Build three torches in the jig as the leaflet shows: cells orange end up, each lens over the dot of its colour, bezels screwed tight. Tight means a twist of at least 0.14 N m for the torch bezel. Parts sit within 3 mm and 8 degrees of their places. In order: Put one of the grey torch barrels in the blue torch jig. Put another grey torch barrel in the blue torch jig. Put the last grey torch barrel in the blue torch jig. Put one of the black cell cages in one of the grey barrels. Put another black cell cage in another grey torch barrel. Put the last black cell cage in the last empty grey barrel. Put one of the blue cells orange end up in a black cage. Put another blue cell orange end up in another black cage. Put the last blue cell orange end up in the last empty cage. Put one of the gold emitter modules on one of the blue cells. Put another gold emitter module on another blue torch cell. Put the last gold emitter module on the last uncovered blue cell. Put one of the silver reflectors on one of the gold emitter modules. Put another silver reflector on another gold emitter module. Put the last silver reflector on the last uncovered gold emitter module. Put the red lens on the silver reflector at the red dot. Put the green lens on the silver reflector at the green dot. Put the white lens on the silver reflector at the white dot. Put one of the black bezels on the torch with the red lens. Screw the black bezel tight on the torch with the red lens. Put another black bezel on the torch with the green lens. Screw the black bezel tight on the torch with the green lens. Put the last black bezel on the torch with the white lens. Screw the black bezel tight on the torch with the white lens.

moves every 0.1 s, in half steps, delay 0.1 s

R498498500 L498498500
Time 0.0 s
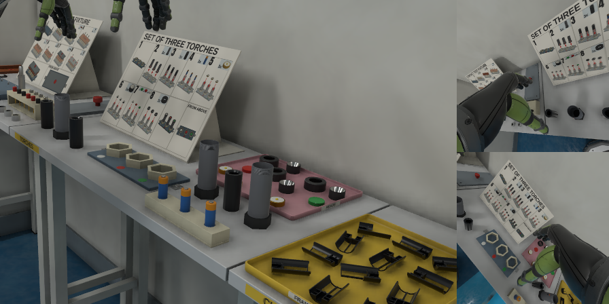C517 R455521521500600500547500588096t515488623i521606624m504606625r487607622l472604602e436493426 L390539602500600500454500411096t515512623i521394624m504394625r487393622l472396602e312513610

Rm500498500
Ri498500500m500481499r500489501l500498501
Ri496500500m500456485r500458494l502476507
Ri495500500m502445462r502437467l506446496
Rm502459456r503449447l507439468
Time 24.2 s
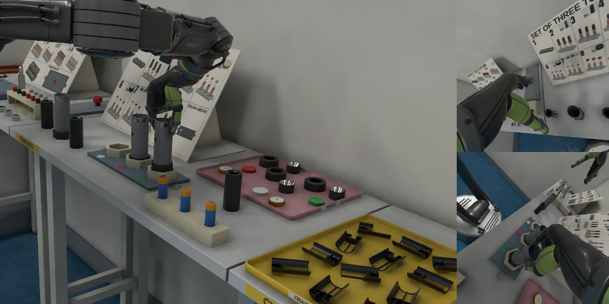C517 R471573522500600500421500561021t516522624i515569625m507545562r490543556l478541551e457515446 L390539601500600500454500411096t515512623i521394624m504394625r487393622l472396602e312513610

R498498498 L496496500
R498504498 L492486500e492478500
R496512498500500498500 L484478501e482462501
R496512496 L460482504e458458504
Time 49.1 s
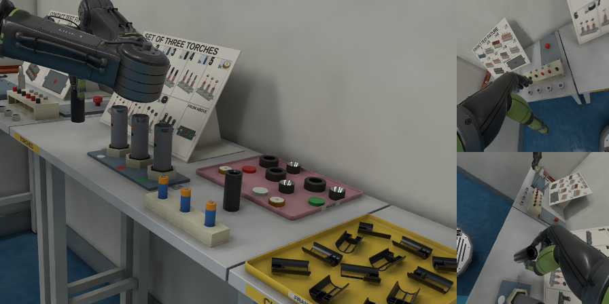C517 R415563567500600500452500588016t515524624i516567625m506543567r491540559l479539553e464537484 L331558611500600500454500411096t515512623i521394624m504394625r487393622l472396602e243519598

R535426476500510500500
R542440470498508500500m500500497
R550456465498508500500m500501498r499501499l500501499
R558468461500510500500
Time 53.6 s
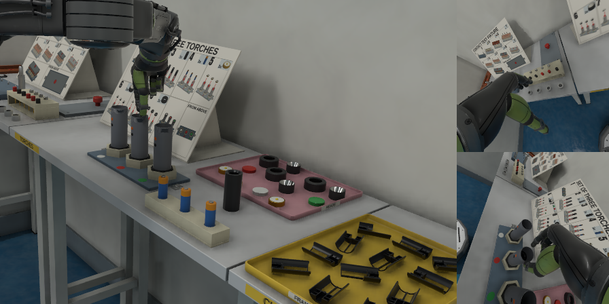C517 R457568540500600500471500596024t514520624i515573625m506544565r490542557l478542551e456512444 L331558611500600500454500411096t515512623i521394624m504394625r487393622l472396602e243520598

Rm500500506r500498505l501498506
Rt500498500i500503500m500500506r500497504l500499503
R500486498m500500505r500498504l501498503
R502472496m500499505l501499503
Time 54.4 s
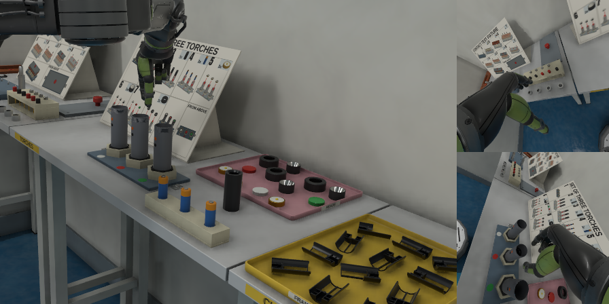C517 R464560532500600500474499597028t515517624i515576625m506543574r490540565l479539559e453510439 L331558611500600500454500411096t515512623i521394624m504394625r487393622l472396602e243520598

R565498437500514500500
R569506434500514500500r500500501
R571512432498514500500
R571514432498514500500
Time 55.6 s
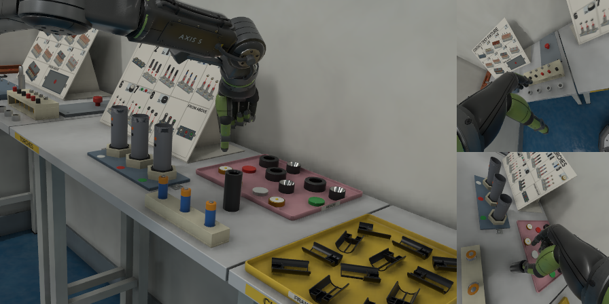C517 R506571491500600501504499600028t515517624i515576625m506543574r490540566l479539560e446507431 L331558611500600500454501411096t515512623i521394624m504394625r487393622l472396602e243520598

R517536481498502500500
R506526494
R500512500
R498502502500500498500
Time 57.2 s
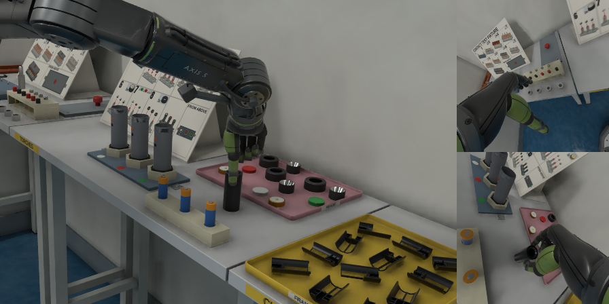C517 R509585489500600500505500600020t515522624i515571625m506543574r490540566l479539560e449511434 L331558611500600500454501411096t515512623i521394624m504394625r487393622l472396602e243520598

Rt500503500
Rt499500500i500499500
R498492500t500505499i501494499m500500499r500500499l500500499
R498484500t501511498i502489497m500500497r500500497l501500497
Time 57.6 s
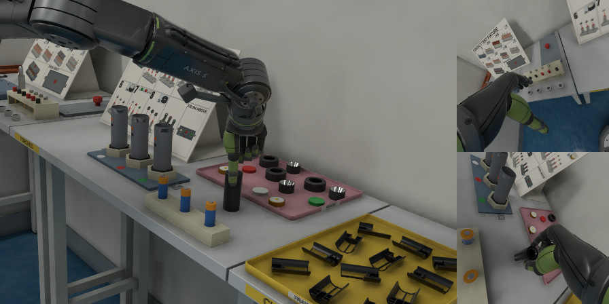C517 R509584488500600500505500600017t515524624i515568626m506543574r490540566l479539559e448510434 L331558611500600500454500411096t515512623i521394624m504394625r487393622l472396602e243520598

R496468502t501514497i502486496
R494450504m500500497r500500497
R488432509500498500500t501515497i501487497m500500497r500500497l501500497
R481422515m500500497
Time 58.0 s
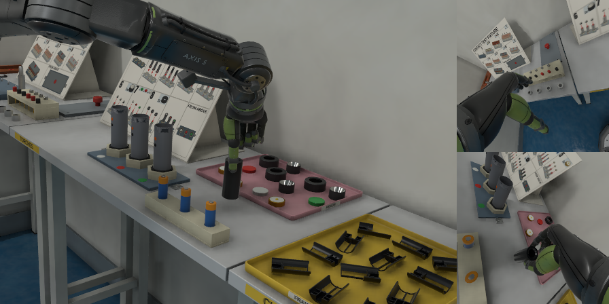C517 R507572490500600500504500600016t515525624i515567625m507543570r491540562l480539556e446508431 L331558611500600500454500411096t515512623i521394624m504394625r487393622l472396602e243520598

R469424526500496500500m500500497r500500497
R460430536i502486496m500500497r500500497l500500498
R448440545500496502500t501512497m500500497l500500498
R439450553500496502500t501511497i502487497m500500497r499501497l500501498
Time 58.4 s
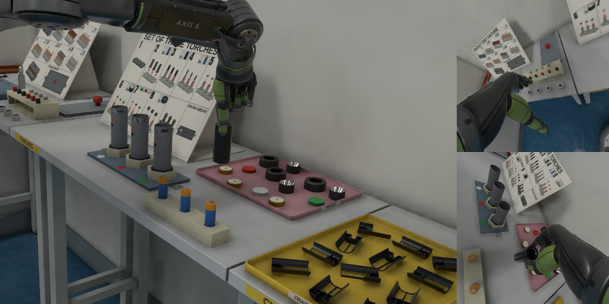C517 R499559497500600500502500600016t515525624i515568625m507544566r491540559l479539553e443504429 L331558611500600500454501411096t515512623i521394624m504394625r487393622l472396602e243520598

R431458560500496500500i501488497m500500497
R427464564502494500500t501512497m500501498l500501499
R425470566t501513497i502487497r500501499l500501499
R425476564500496502500t501514497m500501499
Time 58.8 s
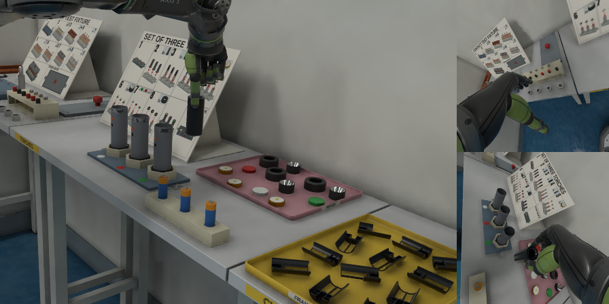C517 R482551512500600500498500600016t515525624i515567625m507544563r490541557l479540552e442501428 L331558611500600500454500411096t515512623i521394624m504394625r487393622l472396602e243520598

R431484558r500502499l500501499
R442494549502498500500t501513497i502486496
R462504532502498500500t501512497i502487496e504492508
R479512517r500501499l500501500
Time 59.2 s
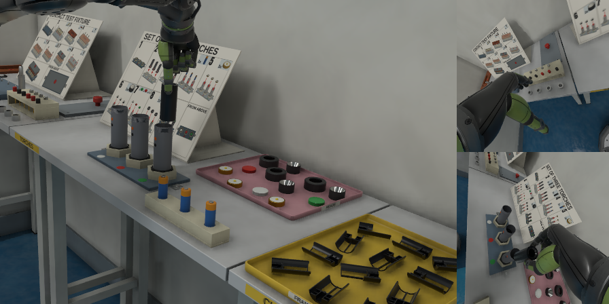C517 R472551521500600500496500600016t516525624i515567625m507545563r490542556l478541551e443499430 L331558611500600500454500411096t515512623i521394624m504394625r487393622l472396602e243520598

R492510506i501488497
Rt501514497i501487497
hold
R498496500i502486496
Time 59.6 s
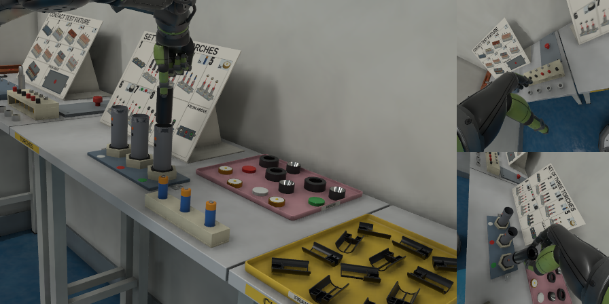C517 R471552522500600500496500600016t516525624i515568625m507545563r490543556l478542551e443499431 L331558611500600500454501411096t515512623i521394624m504394625r487393622l472396602e243520598

R498498500t501512497i502487496
R498502500t501511498i502488497
R500504502t501510498i502489498
R500506502i501490498
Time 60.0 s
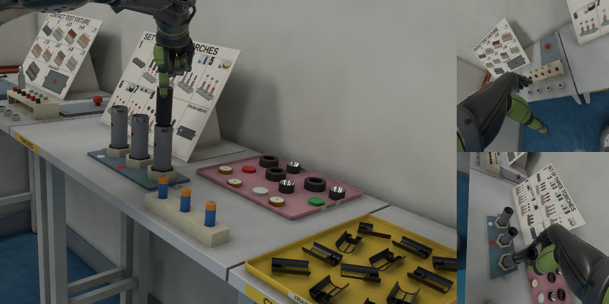C517 R471553522500600500496500600017t516524624i515567625m507545563r490543556l478542551e443499431 L331558611500600500454501411096t515512623i521394624m504394625r487393622l472396602e243520598

R500508502t500509498i501491498
R498508500
R498508500
R498504500
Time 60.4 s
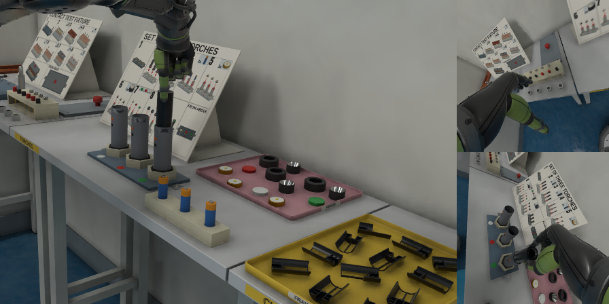C517 R471555522500600500496500600017t516524624i515568626m507545563r490543556l478542551e444500431 L331558611500600500454500411096t515512623i521394624m504394625r487393622l472396602e243520598

hold
Rt500508498
hold
R498500500i501492498
R498506500t500509498
R498516500
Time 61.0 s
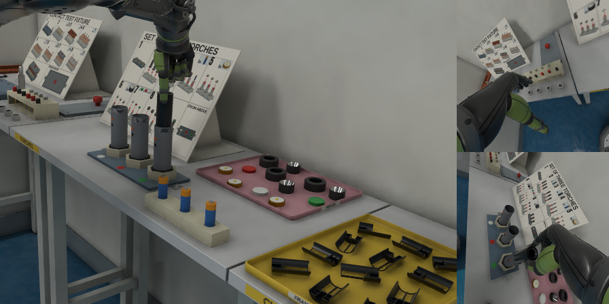C517 R471556522500600500496500600017t515524624i515567625m507545563r490543556l478542551e444500431 L331558611500600500454500411096t515512623i521394624m504394625r487393622l472396602e243520598

R498526500498500498500
R498534502
R496536502498500498500
R496534500
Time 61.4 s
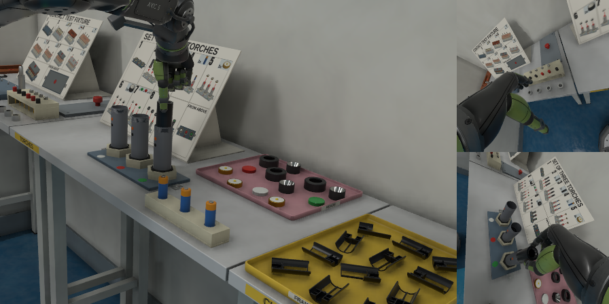C517 R471562522501600499496501600017t515524624i515568625m507545563r490543556l478542551e445500432 L331558611500600500454500411096t515512623i521394624m504394625r487393622l472396602e243520598

R496526500500500498500
R498518500t500506499i501494499
R498508500t500502500i500498500
R498502500t500499500i500501500
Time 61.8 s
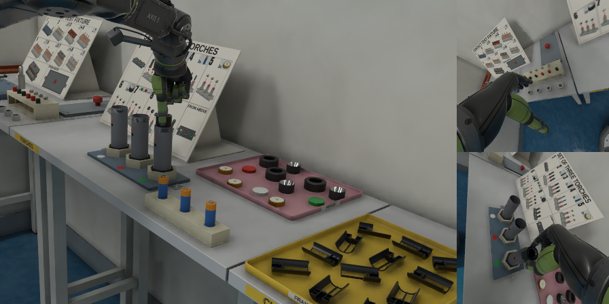C517 R471568522502600499496501600017t515524624i515568626m507545563r490543556l478542551e446501433 L331558611500600500454500411096t515512623i521394624m504394625r487393622l472396602e243520598

Rt500497500i500503500
Rt500495500i500505500
hold
Rt500498500i500504500m500499504r500499504l501498502
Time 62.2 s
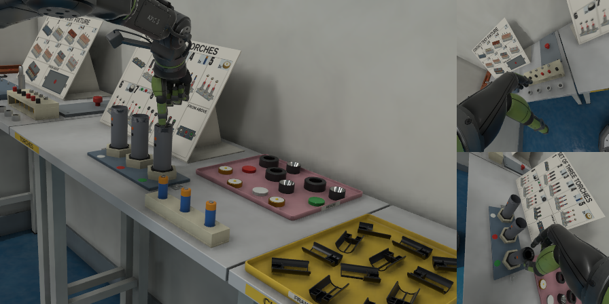C517 R471568522502600499496501600023t515520624i515572626m507545563r490543556l478542551e446501433 L331558611500600500454500411096t515512623i521394624m504394625r487393622l472396602e243520598

Ri500502500m500498507r500499503l500499503
R500496500t500506500i501495500m500499511r500498510l501497508
R500486500t500505500i501493499m500500507r500498507
R502474494i500495500m500501504r500499506
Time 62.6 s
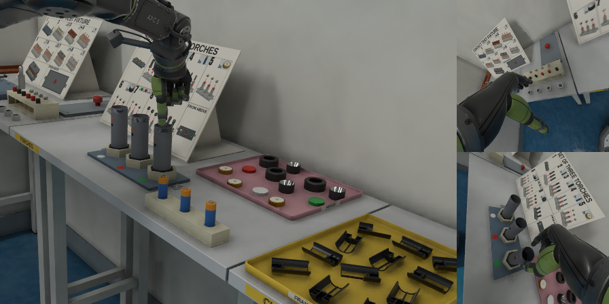C517 R471567522502600499496501600019t515523624i515570626m507543573r490540564l479539558e445501432 L331558611500600500454500411096t515512623i521394624m504394625r487393622l472396602e243520598

R511470473t500503499i500496499
R519476451t500507499i500493499m500500498r500501498l500501498
R528490428t500501500i500498500m500500501r499500500l500501500
R536504414t500504499i500496499m500500499r500500499l500500499
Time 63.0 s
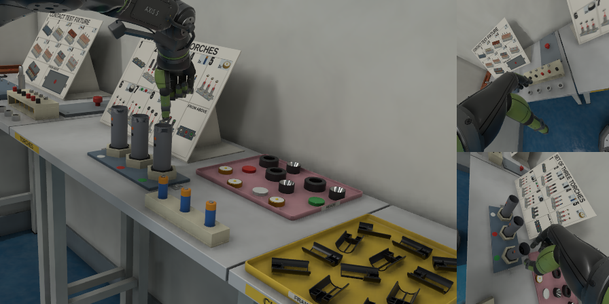C517 R474563515502600499496501600012t515528624i515565625m507543573r490541565l479539558e439498427 L331558611500600500454500411096t515512623i521394624m504394625r487393622l472396602e243520598

R539512408t500497501i500504501m499500502r500500502l500500502
R539516408500500502500r500500501
R541518408
R539518408t500499500
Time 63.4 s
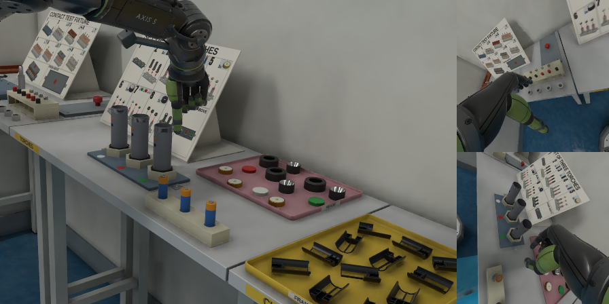C517 R483566494501600500496500600015t515526624i516567626m506543574r490540566l479539560e433501421 L331558611500600500454501411096t515512623i521394624m504394625r487393622l472396602e243520598

R539518408
R539518410
R539520410
R537522412500500502500
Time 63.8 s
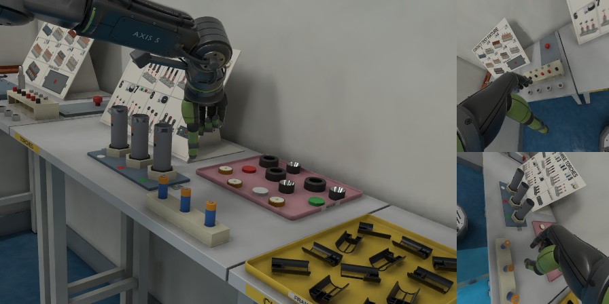C517 R493571471501600500496500600016t515525624i516568626m506543574r490540566l479539560e431505418 L331558611500600500454501411096t515512623i521394624m504394625r487393622l472396602e243520598

R532526424
R525530441
R516528463
R507522482
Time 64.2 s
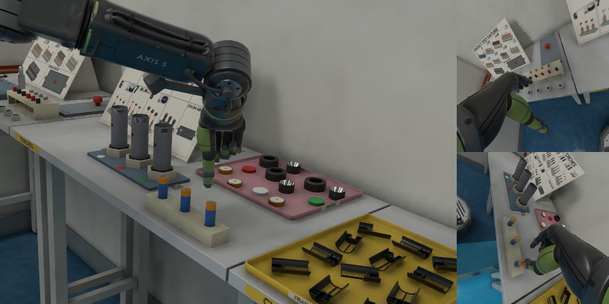C517 R498577457500600501496499600016t515525624i516568626m506543574r490540566l479539560e433510419 L331558611500600500454501411096t515512623i521394624m504394625r487393622l472396602e243520598

R502512494
hold
hold
hold
hold
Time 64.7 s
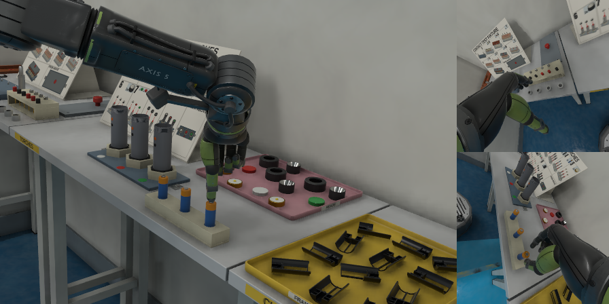C517 R499580456500600500496500600016t515525624i516568626m506543574r490540566l479539560e434510420 L331558611500600500454501411096t515512623i521394624m504394625r487393622l472396602e243520598

hold
R500498504
hold
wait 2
R498506500
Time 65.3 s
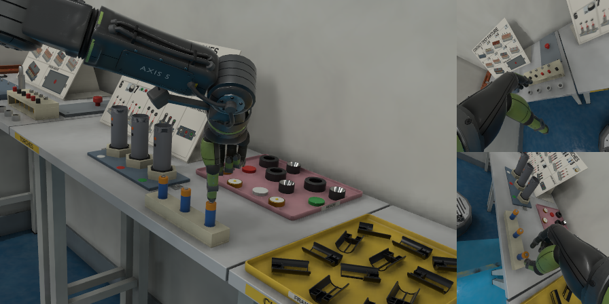C517 R499580456500600500496500600016t515525624i516568626m506543574r490540566l479539560e434510420 L331558611500600500454501411096t515512623i521394624m504394625r487393622l472396602e243520598

R498516500
R500524502
R500526502
R498522502
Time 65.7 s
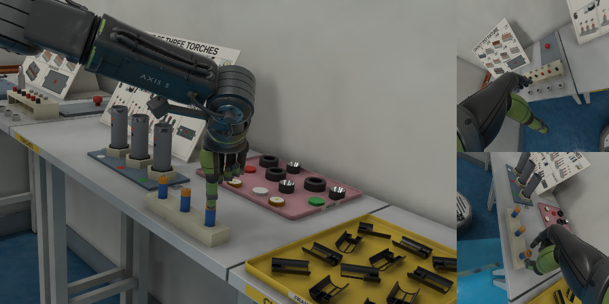C517 R499585456500600500496500600016t515525624i516568626m506543574r490540566l479539560e435512420 L331558611500600500454501411096t515512623i521394624m504394625r487393622l472396602e243520598

R498514502t500506500i500494500
R498508502t500510500
Rt500505500i500494500
Rt500504500i500494500
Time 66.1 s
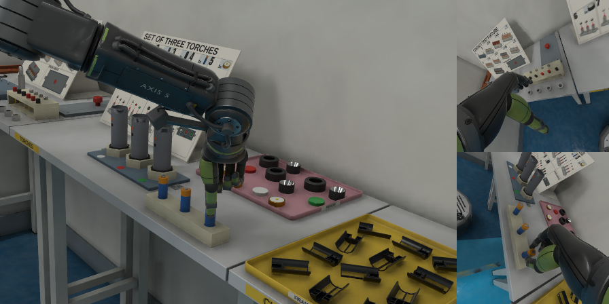C517 R499588456500600501496499600006t515532624i516563626m506543574r490540566l479539560e436513421 L331558611500600500454501411096t515512623i521394624m504394625r487393622l472396602e243520598

R500498502t500501500i500496499
Rt501506498i501493497m500500498r500500498l500500498
Rt501510497i501491497m500500497r500500497l501500497
R498492500
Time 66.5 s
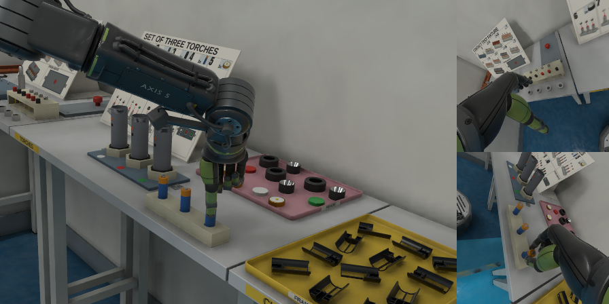C517 R499588456500600500496500600005t515532624i516560625m506544573r490540564l479539558e436513421 L331558611500600500454501411096t515512623i521394624m504394625r487393622l472396602e243520598

R498484500t500511497i501491497m500500497r500500497l501501497
R498468502m500500497r500500497
R498454504t501511497i502490497m500500497l500500498
R495440510m500500497r500500497l500500498e490472497
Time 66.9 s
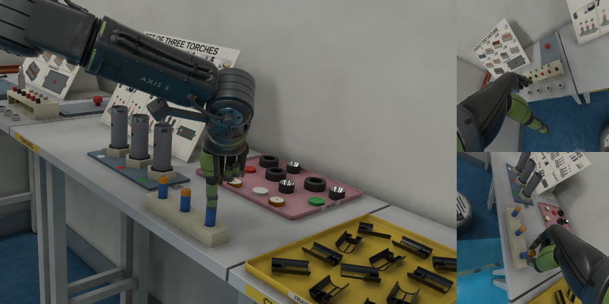C517 R499580456500600500496500600005t515533624i516560625m506544569r490540561l479540555e434511420 L331558611500600500454501411096t515512623i521394624m504394625r487393622l472396602e243520598

R491430518m500500497l500500498
R484432535m500500497r500501497l500501498
R479438551t501511497i501489497m500500497l500501498
R471448568i501489496m500500497r500501498l500501498
